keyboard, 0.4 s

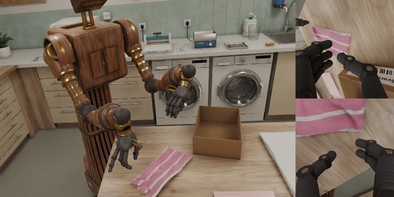R -141 746 840, 5 100 -1, -66 3 -75, 39, tips 0 -26 145, 23 29 147, 0 30 147, -23 102 129. L 82 669 1071, -37 81 -45, 51 58 63, 9, tips 0 -6 139, 23 -33 147, 0 -33 147, -23 -32 147. Camera 827, -4 47 88, 100 9 0

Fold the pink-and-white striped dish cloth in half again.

R> r1 z10 thumb 0 -8 0 index 0 6 0 middle 0 5 0
